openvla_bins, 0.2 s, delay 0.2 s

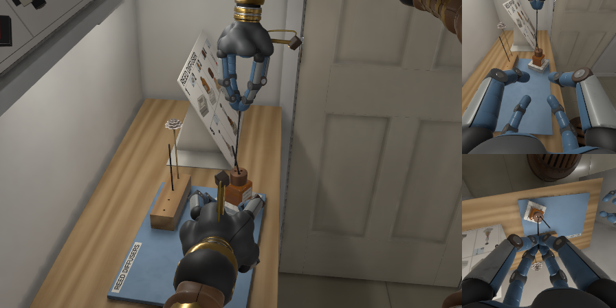R 22 -118 1131, -7 94 33, -85 11 -51, 0, tips 0 -10 179, 9 0 180, 0 9 180, -11 -1 179. L -7 127 927, 9 -13 99, 75 -64 -16, 60, tips 0 40 179, 40 0 179, 0 -40 179, -40 0 179. Camera 787, 2 -85 -53

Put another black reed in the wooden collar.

127 131 129 128 128 128 0 128 128 128 128 128 128 128 128 128 128 128 128 128 128 128 128 128 128 79 128 128 128 128 128 128 128 128 128 128 128 128
